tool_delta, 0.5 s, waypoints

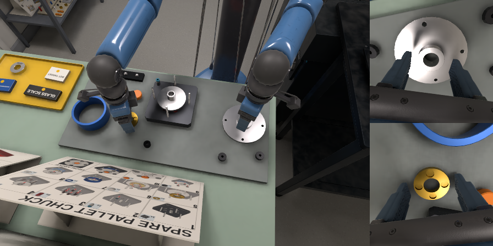R -189 628 344, 0 100 0, -23 0 97, 76. L 180 603 328, 0 100 0, -53 0 -85, 65. Base. Camera 659, -1 89 46, 100 1 0

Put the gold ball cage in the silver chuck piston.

R500501506500500500470 L500500500 B500500500
